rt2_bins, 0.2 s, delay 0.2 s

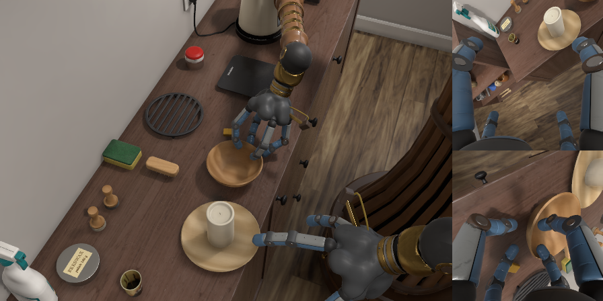R 588 -193 869, 49 20 -85, 82 -42 38, 58, tips 0 -39 179, 38 0 179, 0 39 179, -39 0 179. L 718 280 1121, 52 -43 -74, -65 -76 0, 195, tips 0 110 179, 110 0 179, 0 -110 179, -110 0 179. Camera 996 584 1981, -24 -57 -79, -92 39 0

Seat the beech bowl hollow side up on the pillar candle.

0 128 129 128 128 128 128 179 128 128 128 128 128 128 128 128 128 128 128 128 128 128 128 128 128 128 0 128 128 128 128 128 128 128 128 128 128 128 128
